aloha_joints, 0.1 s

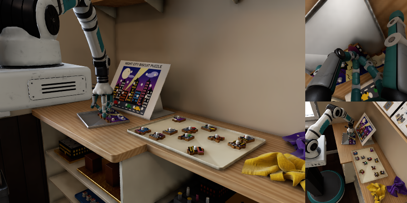R joints -49 63 73 0 44 57, 484 481 28, 0 -1 -100, 99 -15 0, 6, tips 0 -11 146, 100 -32 140, 7 10 146, -6 8 146, -94 -30 144. Torso joints 776. Base. Camera -81 -649 371, 60 77 -23, 79 -62 0
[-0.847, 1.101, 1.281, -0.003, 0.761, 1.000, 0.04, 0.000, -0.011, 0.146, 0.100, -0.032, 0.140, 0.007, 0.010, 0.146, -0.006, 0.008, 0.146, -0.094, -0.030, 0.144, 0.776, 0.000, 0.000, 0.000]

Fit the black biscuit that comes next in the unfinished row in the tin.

[-0.847, 1.100, 1.281, -0.003, 0.761, 1.000, 0.00, 0.000, -0.007, 0.144, 0.100, -0.032, 0.141, 0.005, 0.006, 0.144, -0.003, 0.005, 0.144, -0.094, -0.030, 0.143, 0.776, 0.000, 0.000, 0.000]
